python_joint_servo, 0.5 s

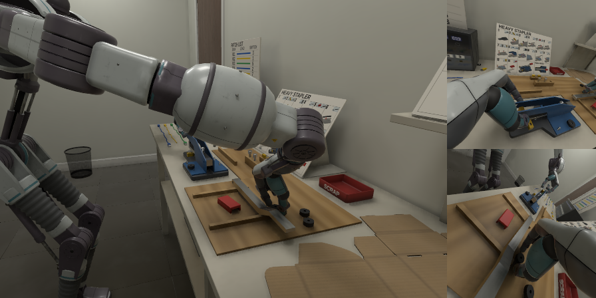R joints 100 56 -97 55 136 -76 -128, 762 -510 27, 24 9 -97, -34 94 0, 19, tips 21 30 153, 23 86 155, 8 54 93. L joints 84 54 -92 134 8 -53 128, 560 -3 103, 11 -69 -71, -99 -16 0, 17, tips 21 -32 153, 23 -84 155, 9 -54 93. Torso joints 468. Camera 534 -1143 385, 14 95 -30, 99 -14 0
right.servo_j([1.751, 0.975, -1.697, 0.960, 2.366, -1.329, -2.241])
right.gripper.move(0.019)
right.move_thumb(0.021, 0.030, 0.153)
right.move_index(0.023, 0.086, 0.155)
right.move_middle(0.008, 0.054, 0.093)
left.servo_j([1.462, 0.938, -1.608, 2.345, 0.131, -0.932, 2.235])
left.gripper.move(0.017)
left.move_thumb(0.021, -0.032, 0.153)
left.move_index(0.023, -0.084, 0.155)
left.move_middle(0.009, -0.054, 0.093)
torso.move(0.468)

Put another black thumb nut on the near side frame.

right.servo_j([1.748, 0.971, -1.696, 0.953, 2.367, -1.329, -2.244])
right.gripper.move(0.013)
right.move_thumb(0.021, 0.035, 0.153)
right.move_index(0.023, 0.082, 0.155)
left.servo_j([1.462, 0.937, -1.608, 2.344, 0.131, -0.932, 2.235])
left.move_thumb(0.021, -0.031, 0.153)
left.move_index(0.022, -0.084, 0.155)
left.move_middle(0.009, -0.055, 0.093)
